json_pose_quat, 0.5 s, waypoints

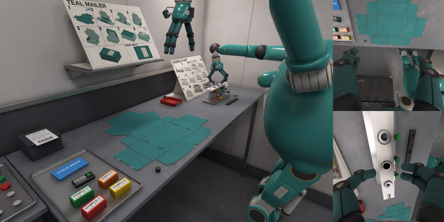R 521 -274 117, -21 1 -98, -98 0 21, 49, tips 0 -34 129, 12 32 130, -12 32 131. L 395 378 398, 1 1 -100, 0 -100 -1, 126, tips 0 75 145, 12 -74 147, -12 -74 147. Base. Camera -34 1007 461, 57 -72 -38, -78 -62 0
{"right": {"position": [0.521, -0.274, 0.117], "rotation": [0.071, 0.704, -0.703, -0.077], "gripper": 0.049, "thumb": [0.000, -0.034, 0.129], "index": [0.012, 0.032, 0.130], "middle": [-0.012, 0.032, 0.131]}, "left": {"position": [0.395, 0.378, 0.398], "rotation": [0.003, -1.000, 0.000, -0.003], "gripper": 0.126, "thumb": [0.000, 0.075, 0.145], "index": [0.012, -0.074, 0.147], "middle": [-0.012, -0.074, 0.147]}, "base": [0.000, 0.000, 0.000]}

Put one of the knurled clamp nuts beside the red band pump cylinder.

{"right": {"position": [0.484, -0.335, 0.127], "rotation": [0.047, 0.863, -0.500, -0.050], "gripper": 0.042, "thumb": [0.000, -0.030, 0.129], "index": [0.012, 0.029, 0.130], "middle": [-0.012, 0.029, 0.131]}}
